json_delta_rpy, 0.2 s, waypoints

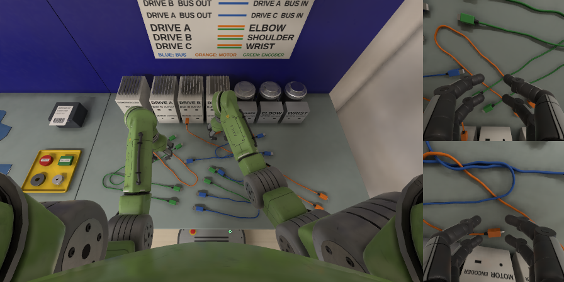R 536 -40 899, 9 2 -100, -23 97 0, 37, tips 18 -27 147, 18 26 147, -18 26 146, -18 -27 147. L 412 211 944, 2 0 -100, 1 100 0, 29, tips 19 22 147, 18 -22 147, -18 -23 147, -18 23 146. Base. Head 0 62. Camera 97 1 1650, 47 0 -88, 0 -100 0

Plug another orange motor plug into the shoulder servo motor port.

{"right": {"position": {"x": 3.8, "y": -3.5, "z": 5.2}, "rotation": {"roll": -0.4, "pitch": 1.1, "yaw": 15.0}, "thumb": {"thumb_x": 0.0, "thumb_y": 0.5, "thumb_z": 0.0}, "index": {"index_x": 0.0, "index_y": 0.1, "index_z": 0.0}, "middle": {"middle_x": 0.0, "middle_y": 0.1, "middle_z": -0.1}, "ring": {"ring_x": 0.0, "ring_y": 0.3, "ring_z": 0.1}}, "left": {"position": {"x": 0.3, "y": 0.2, "z": -0.2}, "rotation": {"roll": 0.1, "pitch": -0.1, "yaw": 0.0}, "thumb": {"thumb_x": 0.0, "thumb_y": -0.2, "thumb_z": 0.0}, "index": {"index_x": 0.0, "index_y": -0.3, "index_z": -0.2}, "middle": {"middle_x": 0.0, "middle_y": 0.3, "middle_z": -0.1}, "ring": {"ring_x": 0.0, "ring_y": -0.1, "ring_z": -0.1}}}
